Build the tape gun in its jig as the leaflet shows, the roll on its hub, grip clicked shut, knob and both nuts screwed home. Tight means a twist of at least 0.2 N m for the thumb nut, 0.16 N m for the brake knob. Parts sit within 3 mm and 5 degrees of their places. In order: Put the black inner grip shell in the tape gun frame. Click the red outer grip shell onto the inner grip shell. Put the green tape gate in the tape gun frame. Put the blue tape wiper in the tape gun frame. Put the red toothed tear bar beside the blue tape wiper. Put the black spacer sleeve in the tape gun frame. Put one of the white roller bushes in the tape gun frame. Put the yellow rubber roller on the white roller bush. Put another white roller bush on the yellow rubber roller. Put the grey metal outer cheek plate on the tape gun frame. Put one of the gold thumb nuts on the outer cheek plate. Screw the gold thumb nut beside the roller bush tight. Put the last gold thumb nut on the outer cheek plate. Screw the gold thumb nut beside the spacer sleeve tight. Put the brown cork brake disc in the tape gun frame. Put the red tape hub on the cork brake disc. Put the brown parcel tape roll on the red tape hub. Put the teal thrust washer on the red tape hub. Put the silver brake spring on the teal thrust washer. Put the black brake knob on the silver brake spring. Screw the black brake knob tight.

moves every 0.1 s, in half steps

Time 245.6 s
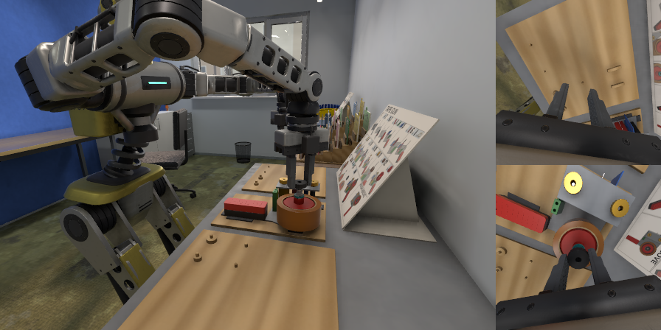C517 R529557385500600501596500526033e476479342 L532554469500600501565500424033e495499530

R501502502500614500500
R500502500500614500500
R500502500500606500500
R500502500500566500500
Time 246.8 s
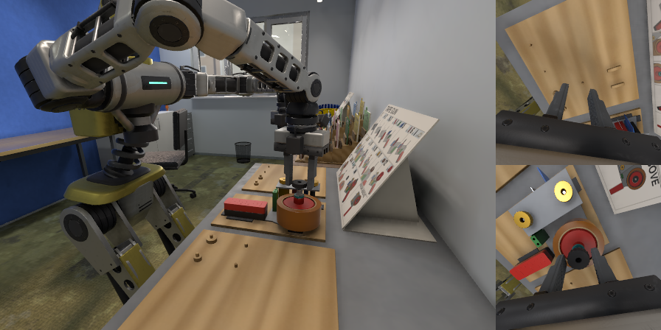C517 R529557385500600501585500447042e476475344 L532554469500600501565500424033e495499530

R500500500500452500500
R500500500500410500500
R500500500500392500500
R500500500500390500500
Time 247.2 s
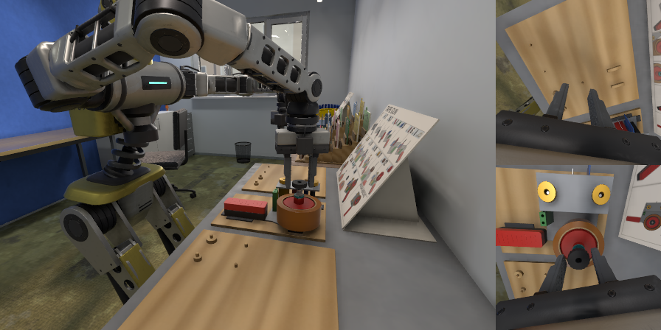C517 R529557386500600501600500510042e476478342 L532554469500600501565500424033e495499530

R500500500500388500500
R500500500500388500500
R500500500500388500500e500508497
R500500500500388500500
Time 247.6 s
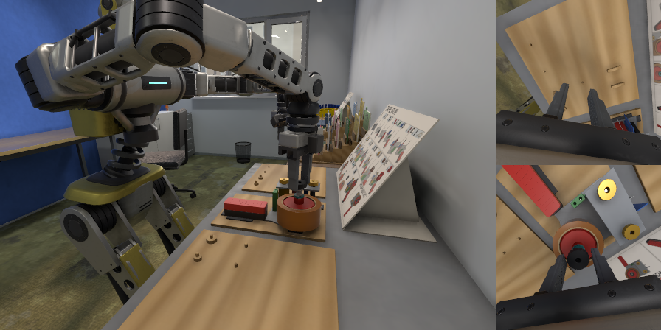C517 R529557385499600500558500581042e476481341 L532554469500600501565500424033e495499530

R501500502500388500500
R500500500502388499500
R499500498502388499500
R502500499500388500500
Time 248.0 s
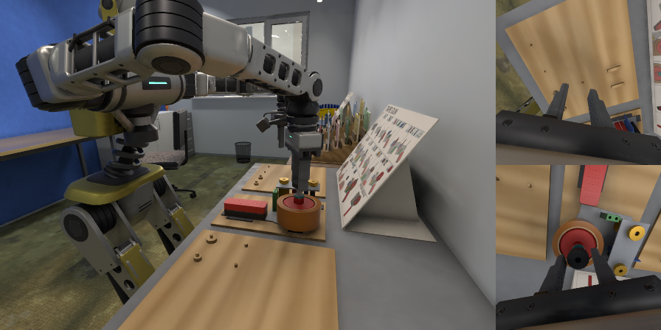C517 R529557385499600500477500597042e476484339 L532554469500600501565500424033e495499530

R500500500500388500500
R500502500500386500500
R500500500500386500500e499502498
R500500500500388500500
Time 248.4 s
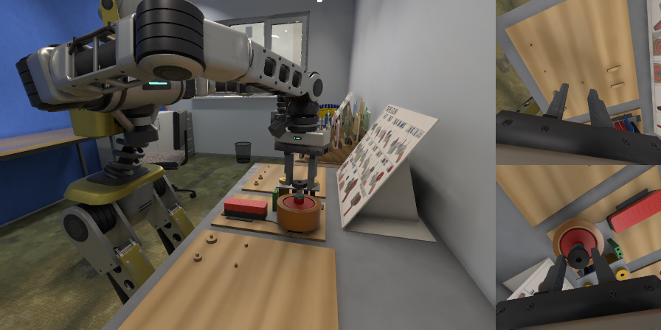C517 R529557385499600499411500546042e476486339 L532554469500600501565500424033e495499530

R500500500500388500500
R500500500500388500500
R500500500500388500500
R500500500500388500500
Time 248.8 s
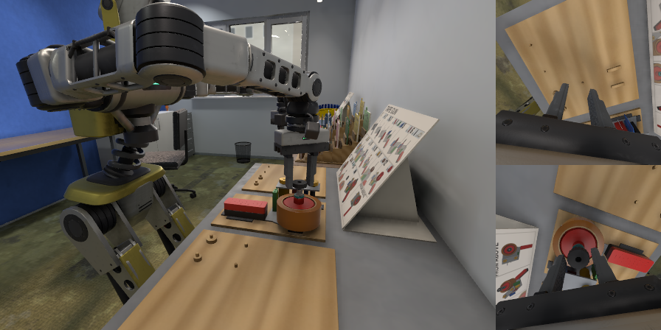C517 R529557385500600499407500463042e476488338 L532554469500600501565500424033e495499530

R500500500500388500500
R500502500500388500500
R500500500500388500500e499500498
R500498500500388500500
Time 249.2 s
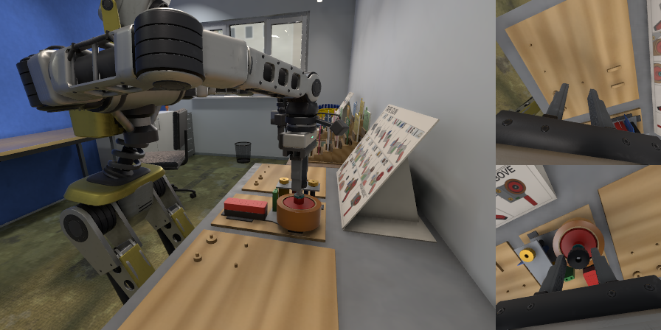C517 R529557385501600500467500406042e476490338 L532554469500600501565501424033e495499530

R501498502500388500500
R500502500500394500500
R500502500500424500500
R500500500500458500460
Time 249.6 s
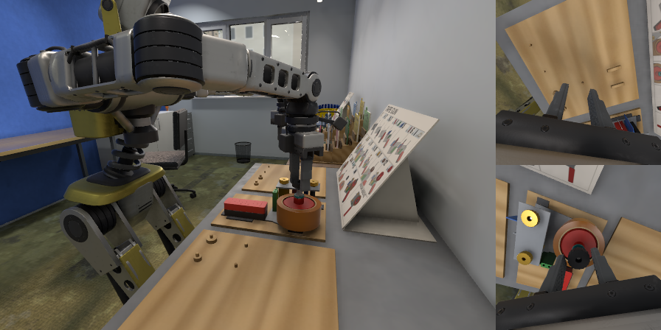C517 R529557385501600500532500405042e476491337 L532554469500600501565500424033e495499530

R500500500500482500460
R500500500500494500462
hold
R498500501500508500500
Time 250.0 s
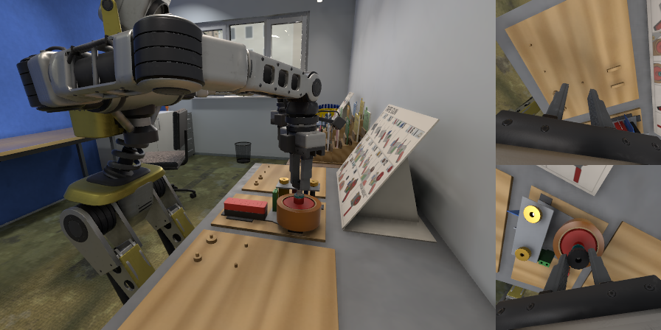C517 R529557385501600500536500407033e476491337 L532554469500600501565500424033e495499530

R498500501500550500500
R500500500500592500500
R498500501500610500500
R498500501500614500500e501488504
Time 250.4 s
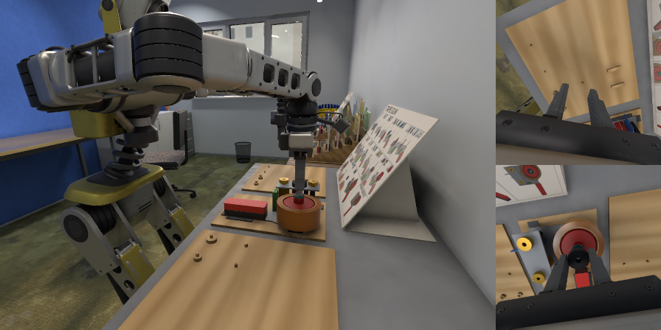C517 R529557385501600500469500405033e476491337 L532554469500600501565500424033e495499530

R498500501501614502500
R500500500500614500500
R500500500500614500500
R500502500500614500500
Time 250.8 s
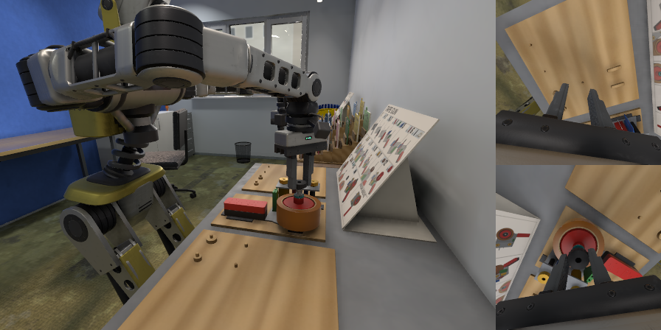C517 R529557385500600499408500462033e476489338 L532554469500600501565500424033e495499530

R500502500500614500500e500490503
R500502500500614500500
R500500500500614500500
R500500500500616500500
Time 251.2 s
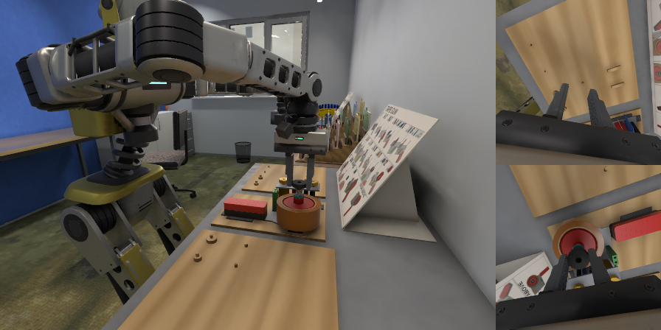C517 R529557385499600499411500546033e476487339 L532554469500600501565500424033e495499530

R500500500500616500500e498484504
R501500502500614500500
R501500502500614500500
R501500502500614500500
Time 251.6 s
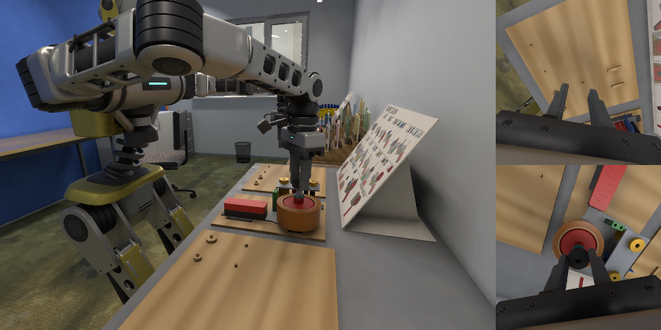C517 R529557385499600500478500597033e476484340 L532554469500600501565500424033e495499530

R503500500500614500500
R503500500500614500500
R503500500499614498500
R502500499499614498500
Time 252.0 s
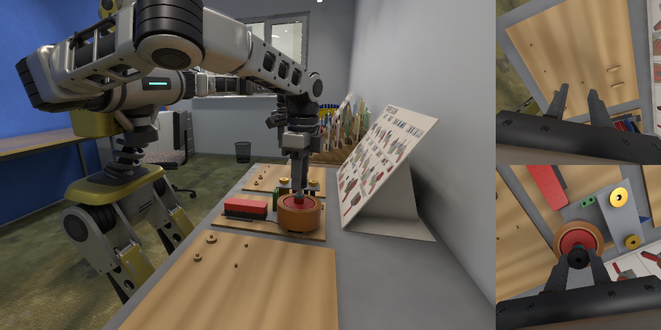C517 R529557386499600500560500580033e476482341 L532554469500600501565500424033e495499530

R500500500500614500500
R500500500500614500500e499480508
R500502500500614500500
R500500500500614500500
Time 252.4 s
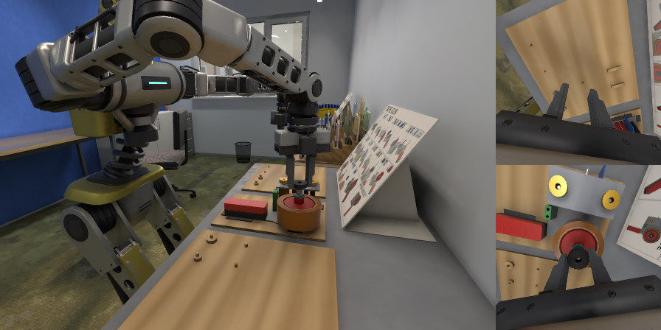C517 R529557386500600501600500506033e476478342 L532554469500600501565500424033e495499530

R500502500500614500500
R500502500500606500500
R500502500500566500500
R500500500500524500500
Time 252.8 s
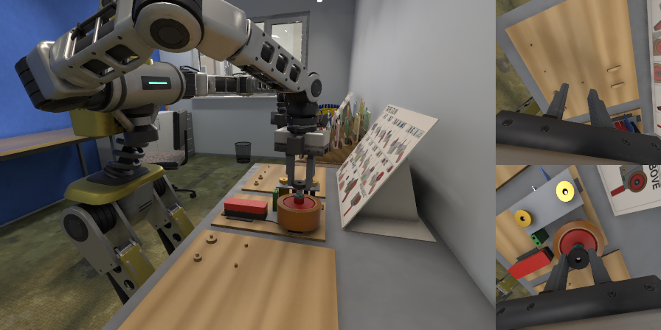C517 R529557386501600501585500447033e476476344 L532554469500600501565500424033e495499530

hold
hold
R499500498500500500515
R499500498500500500509
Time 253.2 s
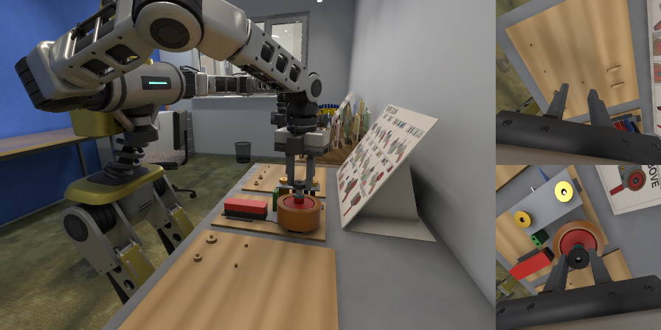C517 R529557385500600501585500447047e476475344 L532554469500600501565500424033e495499530

hold
R500500500
R501500502500492500500
R501500502500452500500
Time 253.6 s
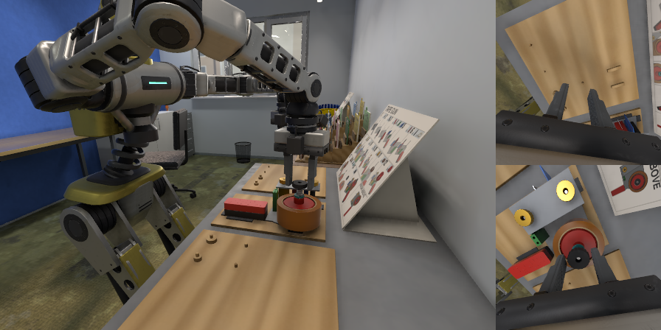C517 R529557386501600501586500449042e476476344 L532554469500600501565500424033e495499530

R500500500500410500500
R500500500500392500500
R500500500500388500500
R500500500500388500500
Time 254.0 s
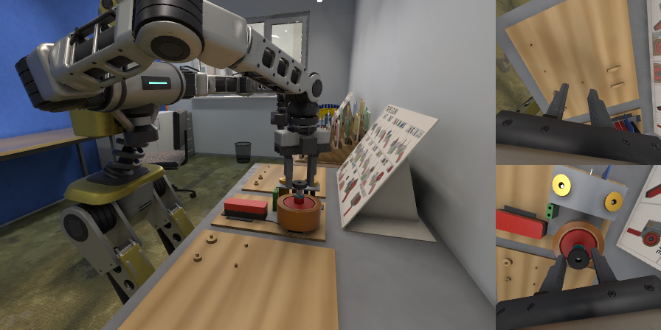C517 R529557386500600501595500532042e476479342 L532554469500600501565500424033e495499530

R500500500500388500500
R500500500500388500500e500508497
R499500498500388500500
R500500500500388500500
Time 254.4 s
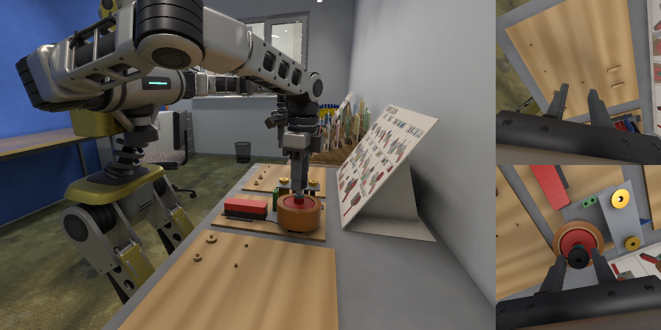C517 R529557386499600500548500588042e476482341 L532554469500600501565500424033e495499530

R500502500500388500500
R500500500500388500500
R500500500502388499500
R500500500502388499500
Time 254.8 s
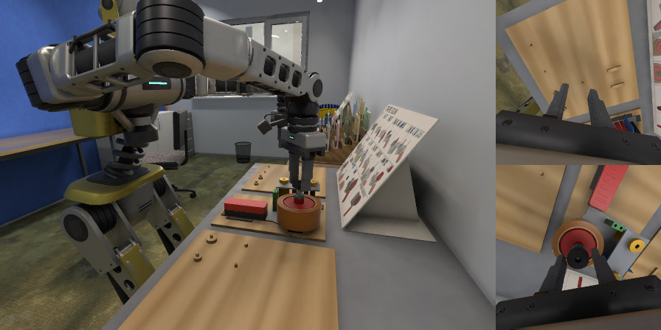C517 R529557385499600500456500590042e476485339 L532554469500600501565500424033e495499530

R500500500500388500500
R500500500500388500500e500502500
R500500500500388500500
R500498500500388500500
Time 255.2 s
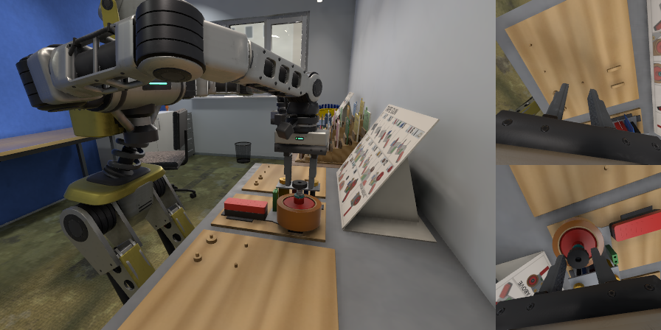C517 R529557386500600500407500535042e476487339 L532554469500600501565500424033e495499530

R500500500500388500500
R500500500500388500500
R500500500500388500500
R500500500500388500500
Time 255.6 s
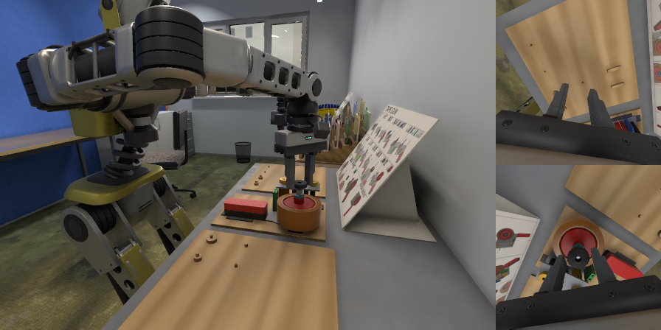C517 R529557386500600500417500444042e476489338 L532554469500600501565500424033e495499530

R500502500500388500500
R501500502500388500500e499500498
R501500502500388500500
R500500500500388500500
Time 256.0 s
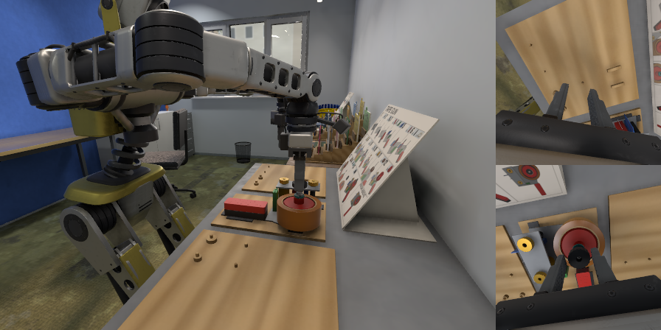C517 R529557386501600500478500403042e476490338 L532554469500600501565500424033e495499530

R500500500500394500500
R500500500500422500500
R500500500500456500460
R502500499500482500460
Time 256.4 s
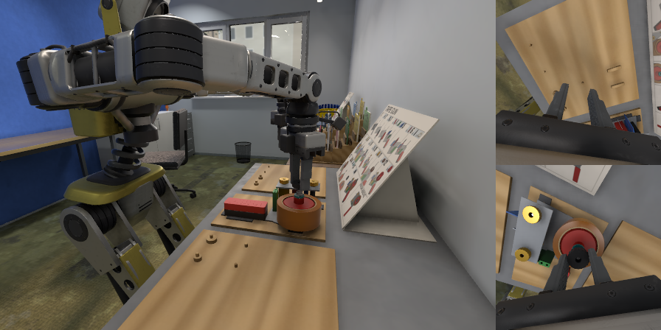C517 R529557385501600500537500407033e476491337 L532554469500600501565500424033e495499530

R500500500500496500467
hold
R500500500500508500500
R500500500500544500500
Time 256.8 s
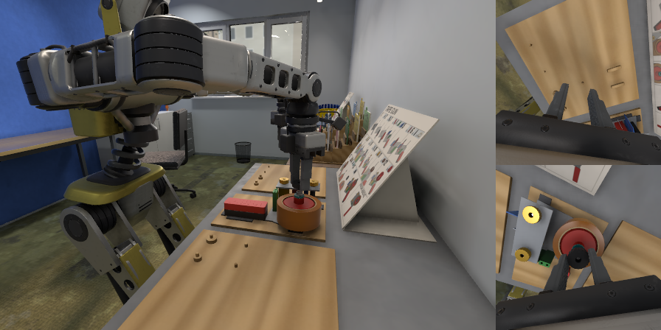C517 R529557385501600500531500405033e476491337 L532554469500600501565500424033e495499530

R500500500500584500500
R499500498500602500500
R499500498500604500500e498486501
R499500498500606500500
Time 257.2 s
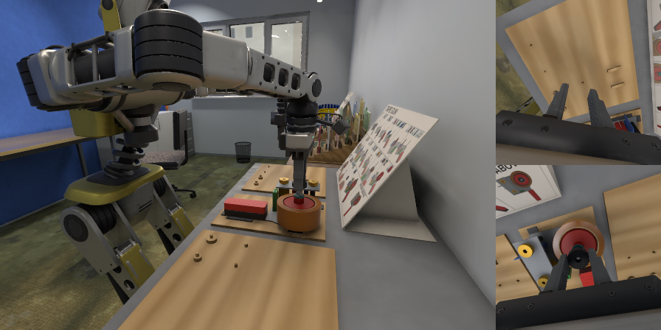C517 R529557385501600500457500410033e476490337 L532554469500600501565500424033e495499530

R499500498500606500500
R499500498500604500500
R500500500500604500500
R500500500500606500500
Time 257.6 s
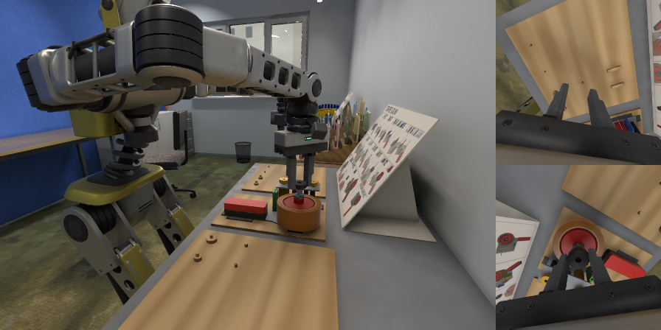C517 R529557385500600499405500468033e476489338 L532554469500600501565500424033e495499530

R500500500500606500500
R500500500500606500500
R500500500500606500500
R500500500500604500500e501488504
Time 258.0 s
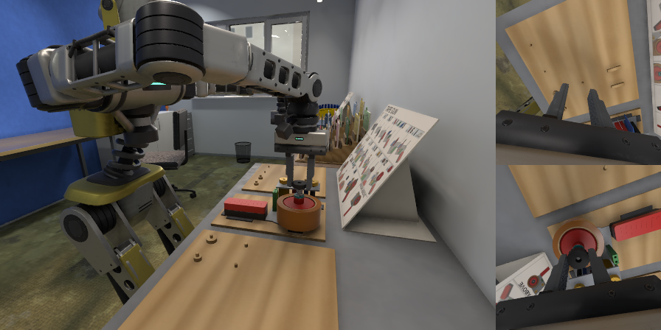C517 R529557385500600499411500546033e476488338 L532554469500600501565500424033e495499530

R500500500500604500500
R500500500500606500500
R500500500500598500500
R500500500500560500500
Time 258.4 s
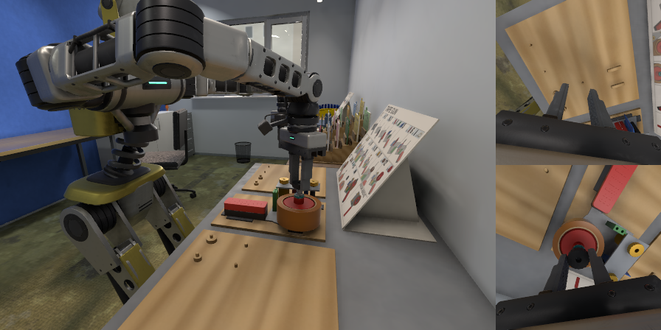C517 R529557385499600500464500593033e476485339 L532554469500600501565500424033e495499530

R500500500500522500500
hold
hold
R500500500500524500500
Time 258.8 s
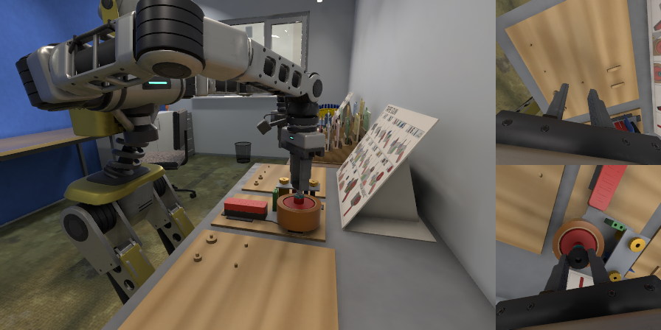C517 R529557385499600500468500595032e476485339 L532554469500600501565500424033e495499530

R500500500500542500500
R500500500500532500500
hold
hold
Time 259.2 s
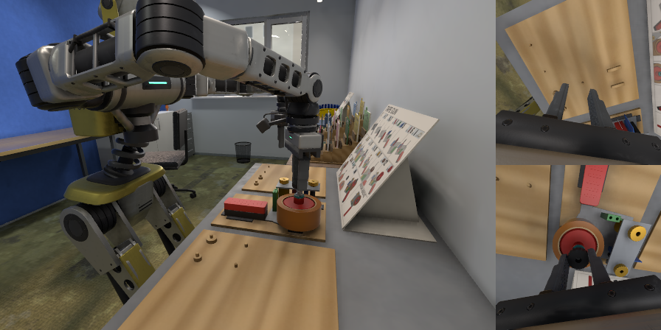C517 R529557385499600500487500599032e476485339 L532554469500600501565500424033e495499530

R500500500500522500500e501492504
R500500500500538500500
R500500500500528500500
hold
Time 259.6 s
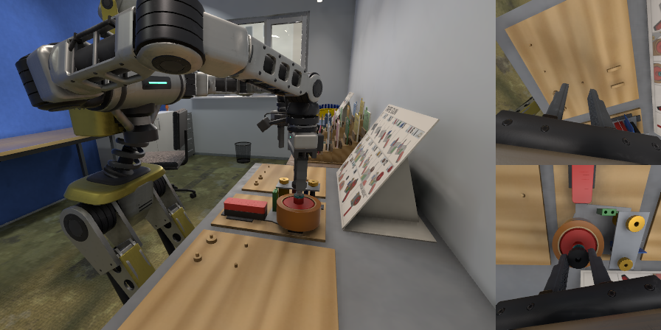C517 R529557385499600500504500600032e476484340 L532554469500600501565500424033e495499530

hold
R501500502500502500514
R501500502500502500509
hold
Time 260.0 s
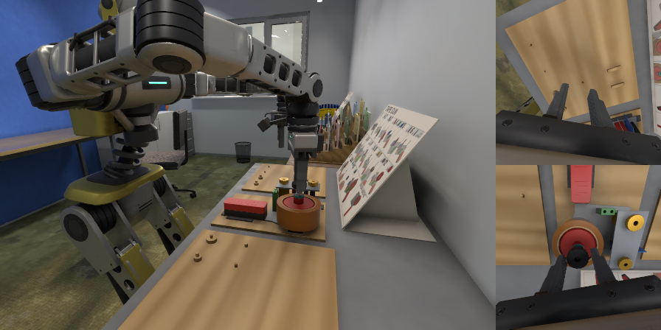C517 R529557386499600500505500600041e476484340 L532554469500600501565500424033e495499530

hold
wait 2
R500488500
R497476500
R489466488
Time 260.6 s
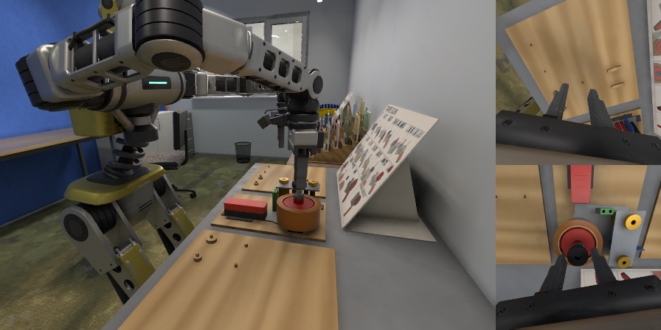C517 R529555386499600500505500600041e476482340 L532554469500600501565500424033e495499530

R479462470
R467476447
R453494427
R445506415
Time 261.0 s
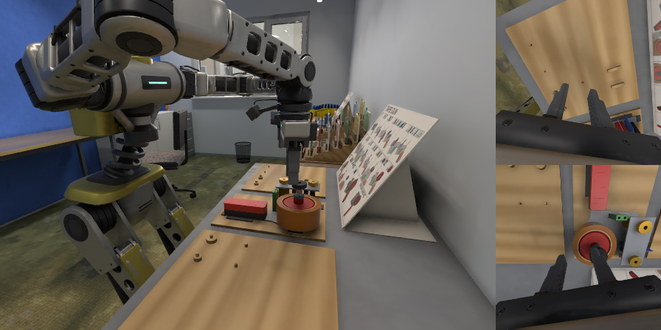C517 R521550375500600500505500600041e468479329 L532554469500600501565500424033e495499530

R442510412
R441514414e434500433
R441514414500500500500e426500437
R439512412
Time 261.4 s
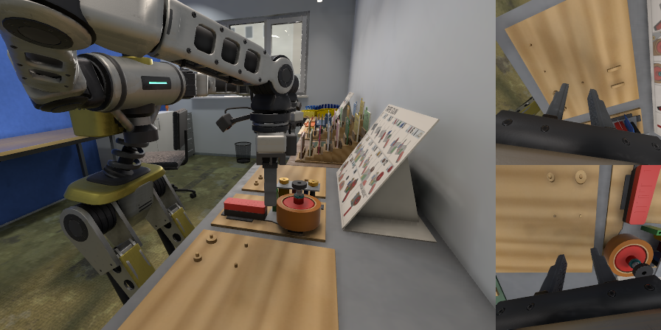C517 R508552356500600500505500600041e453479313 L532554469500600501565500424033e495499530

R438512414
R444510421
R452506433
R466504452
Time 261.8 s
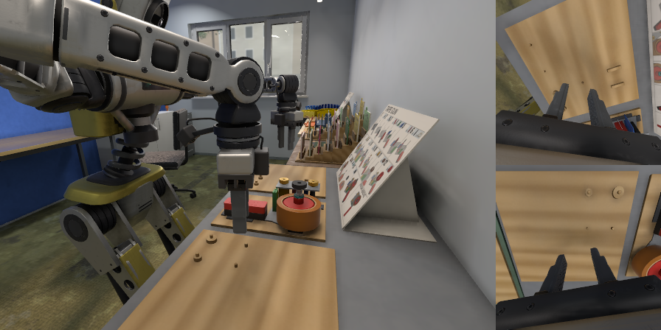C517 R497554340500600501505499600041e435482303 L532554469500600501565500424033e495499530

R479502470
R493502485
hold
R500500500
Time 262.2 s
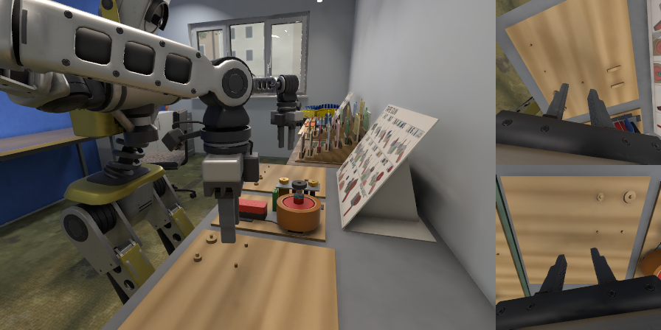C517 R493555335500600500505500600041e431483301 L532554469500600501565500424033e495499530

hold
hold
hold
hold
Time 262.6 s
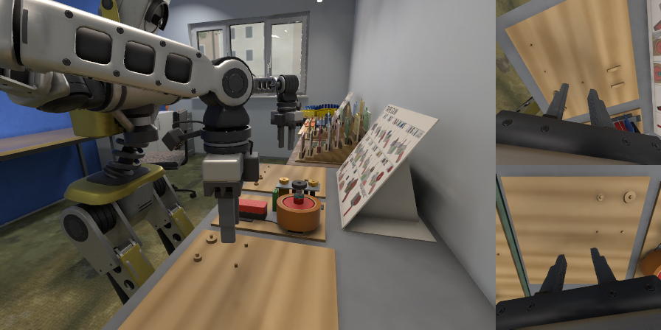C517 R493555335500600500505500600041e431483301 L532554469500600501565500424033e495499530

hold
hold
hold
hold
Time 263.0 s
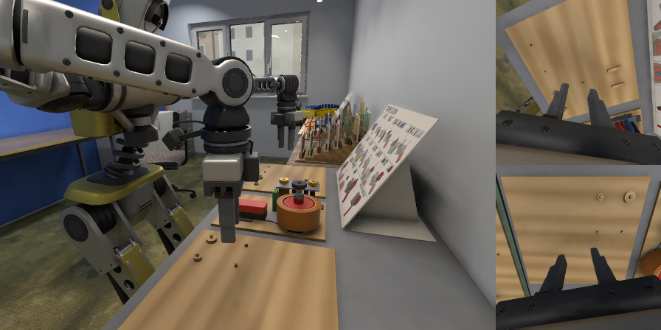C517 R493555335500600500505500600041e431483301 L532554469500600501565500424033e495499530

done
